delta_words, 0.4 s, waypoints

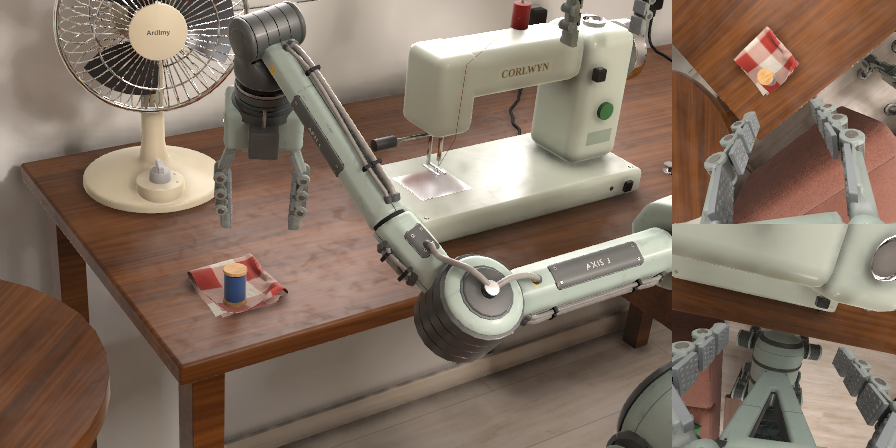R 401 502 1497, 0 100 0, 86 0 52, 116. L -54 609 1137, -2 97 25, 100 1 5, 65. Camera 1533, 3 48 88, 100 -5 0

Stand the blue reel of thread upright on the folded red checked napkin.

L right 9 up 5 near 15 tipaway 0
